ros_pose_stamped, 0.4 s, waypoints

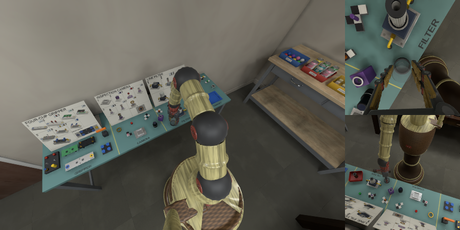R 588 -44 41, 1 0 -100, -78 -62 -1, 57. Camera 45 167 1062, 50 -19 -84, -35 -94 0
pose: {position: {x: 0.5884, y: -0.0438, z: 0.0414}, orientation: {x: -0.901, y: 0.435, z: -0.005, w: 0.003}}
gripper: {position: 0.0569}

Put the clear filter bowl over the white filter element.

pose: {position: {x: 0.5884, y: -0.0438, z: 0.0414}, orientation: {x: -0.901, y: 0.435, z: -0.004, w: 0.003}}
gripper: {position: 0.0398}
